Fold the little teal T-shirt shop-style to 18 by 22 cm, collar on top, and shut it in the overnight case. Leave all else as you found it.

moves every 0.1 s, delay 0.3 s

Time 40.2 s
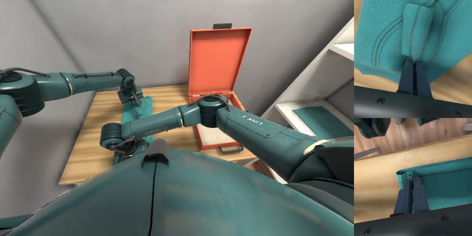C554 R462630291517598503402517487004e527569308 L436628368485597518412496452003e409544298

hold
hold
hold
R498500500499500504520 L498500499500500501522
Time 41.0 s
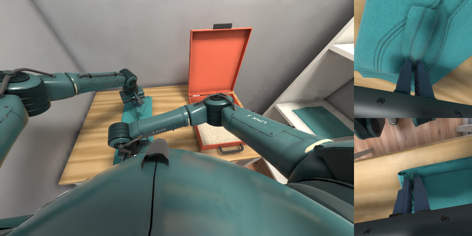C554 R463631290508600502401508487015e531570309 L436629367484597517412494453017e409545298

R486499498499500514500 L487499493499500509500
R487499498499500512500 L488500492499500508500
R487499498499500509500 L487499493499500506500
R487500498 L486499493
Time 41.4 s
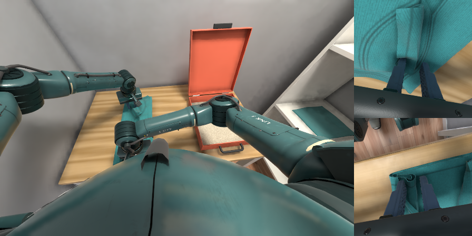C554 R457630290491600499401491487024e536572310 L431628365474595515413484452025e409542298

R488501499 L487500493
R489500498 L489501494
R492500498 L492501496
R496500499
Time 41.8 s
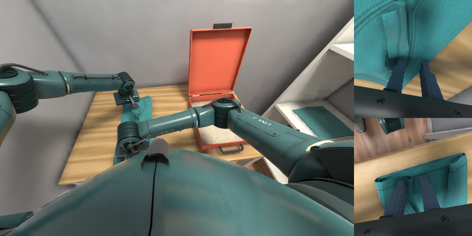C554 R452630289483598498402483487024e535573309 L425628361469594515414480453025e406541297

hold
hold
L500500500
R500498501500500500509 L500498501500500500509
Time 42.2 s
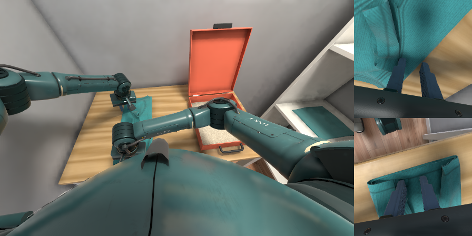C554 R450630289483599498402483487024e533573308 L423628360469594515414480453025e404540296

R501487507499502501500 L501489507500501500500
R503476513499504502500e508493506 L501480513500502500500
R503477517498508502500 L501479515499504499500
R502485519497512503500 L499485513499506499500
R500493521496515504500 L497492511499508499500
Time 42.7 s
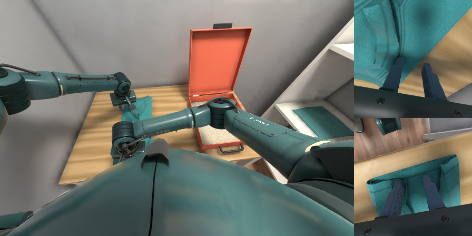C554 R450627291482598498402482489033e534571310 L424625362470594515414480453034e405539296

R501497522495517505500 L497496510499509499500
R501499522495517505500 L497497510499509498500
R501499522495518505500 L497497510499509498500
R499499521495518505500 L496497510499509498500
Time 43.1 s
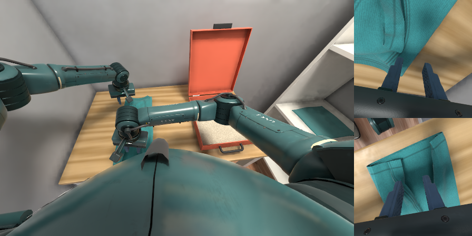C554 R450621300476597497403476510033e539571311 L423620368473595516409480463034e405538296

R500499522495518505500 L496497509499509499500
R500498522496517505500 L496497509499509499500
R500498523496518505500 L496497510499509498500
R500498523496518505500 L497498509499509498500
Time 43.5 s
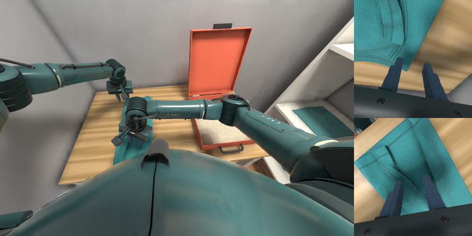C554 R450620308469595497410472533033e544573311 L422619371477596518405482474034e405539296

R501499523495518505500 L498498508500509498500e502499502
R501499523495517505500 L499499506500509499500
R501498523495517505500 L499499504499509499500
R501498523496518505500 L500500501499509498500
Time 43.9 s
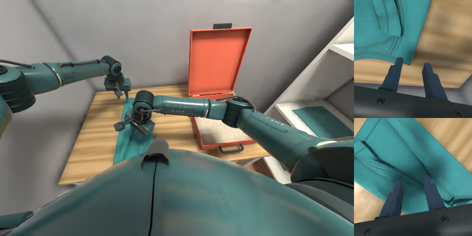C554 R451620318462592500424469557033e548575310 L420617375482596519402484487034e406540297

R501498524496518505500 L500500500499509498500
R500499524495518505500 L501500500499509499500
R500499524495518505500e501506496 L501500500499509499500
R500499523495518505500e500507495 L501500500499509498500
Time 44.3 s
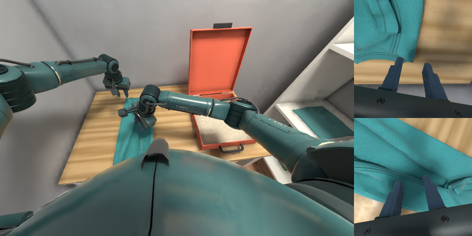C554 R451619329455589504446469578033e550576310 L420617376487597520401487502034e405540296

R500498522496517505500 L501500500499509498500
R500498522496517505500 L501500500499509498500
R502498523496518505500 L501500500499510499500
R502498523495518505500 L501500500499509499500
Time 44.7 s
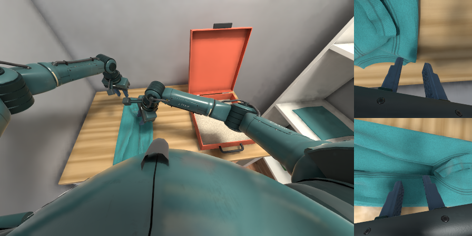C554 R451618338450586510470472591033e550579308 L420617377492598520402489515034e404541296

R502498523495518505500 L501500500499509498500
R501498522495518505500 L501500500499509498500
R502498523496518505500 L500500499499509499500
R502499523496518505500 L501500499499509499500
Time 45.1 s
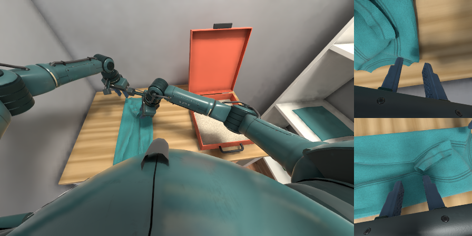C554 R452617348448584517496478597033e549580308 L421617377497598520405491529034e404542295

R502499523495518505500 L501500500499509498500
R501499523495517505500 L501500500499509498500
R502498524496517505500 L500500500499509498500
R502498524496518505500 L501501499498509499500
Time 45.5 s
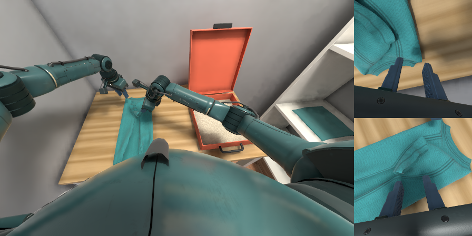C554 R453617358447581525523486596033e548580307 L421617376502598518409494541034e403543295

R502497524496518505500 L501501499498509499500
R502498524495518505500 L502500500499509498500
R502499523496517504500 L501500500499509498500
R500499514498510503500
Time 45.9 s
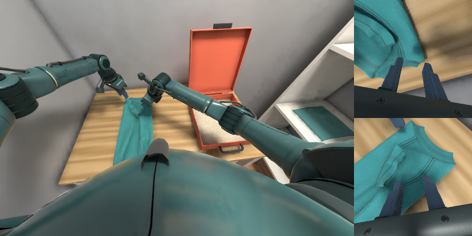C554 R454616368449580533547494588033e544579307 L422617376506599516415497553034e404545296

R500499505499504501500 L500500500500502500500
R501500500
hold
hold
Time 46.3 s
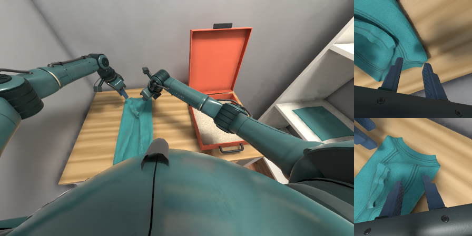C554 R454616374451579537560500580033e541578308 L422617376509599514420499560034e405545296

hold
B503499500
B514496500
B525492500
B528491500
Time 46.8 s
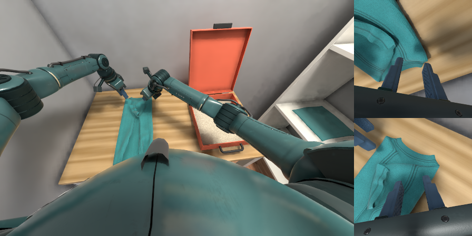C553 R454616374451579537561500579033e541578308 L422617376509599514420499560034e405545296

B519494500
hold
hold
hold
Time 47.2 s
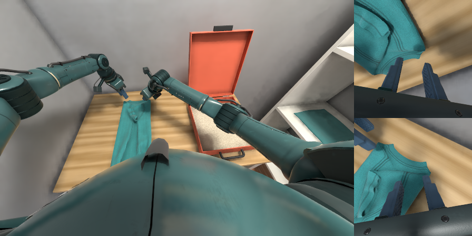C554 R454616373451579537561500579033e541578307 L422617375509599514420499560034e405545296

hold
hold
hold
R495509504500500500504 L499509497500500500504
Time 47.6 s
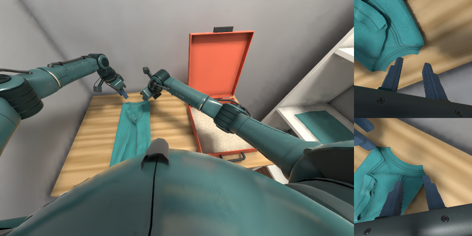C554 R454616374451579537561500579033e541578308 L422617376509599514420499560034e405545296

R490519509 L498518494
R487524510 L497523494
R489522508 L497521496
R493519505 L499519497
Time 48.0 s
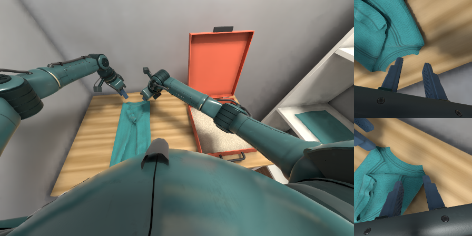C554 R453618375451579537561500579037e537577307 L421619375509599514420499560038e404547295

R496517504 L499517497
R498514502 L499514498
R500511500 L499511499
R501507499 L500506500
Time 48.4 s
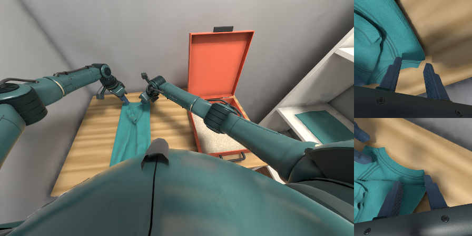C554 R449627378451579537561500580037e530576306 L421628373509599514420499560038e405551295

hold
R500501500 L500500500
hold
hold
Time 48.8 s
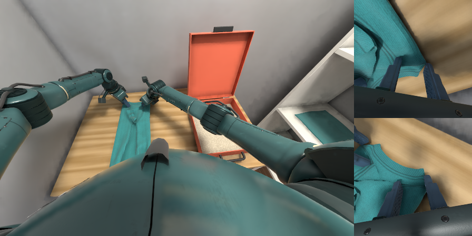C554 R449631378451579537561500579037e529576305 L421632373509599514420499560038e406553295

R499501499500500500490 L502501499500500500490
R497502497500500500490 L503502498500500500490
hold
L500502500
R500502500500500500503
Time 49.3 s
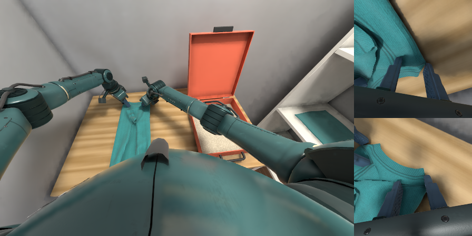C554 R448631378451579537561500579027e529576305 L421632373509599514420499560028e405553295

hold
hold
L500501500500500500505
hold
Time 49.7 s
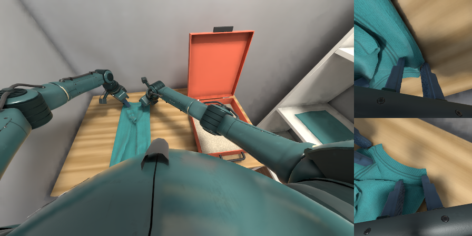C554 R448631377451579537561500579030e529576305 L421632373509599514420499560028e405553295

hold
L500501500500500500496
hold
hold
